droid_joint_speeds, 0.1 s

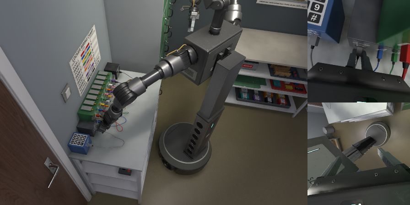R joints -38 142 51 134 -25 43 156, 316 -141 480, -34 44 -83, 59 -59 -55, 110. L joints 56 86 -126 84 6 -17 125, 305 747 59, 43 33 -84, 60 -80 0, 16. Torso joints 928. Base. Camera -506 1051 1348, 44 -46 -77, -68 -73 5

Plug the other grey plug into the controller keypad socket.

[-0.01, 0.01, 0.00, -0.01, 0.00, 0.00, 0.00, 0.00, -0.01, -0.08, 0.02, -0.17, -0.03, 0.10, 0.06, 1.00, 0.000, 0.000, 0.000, 0.00]
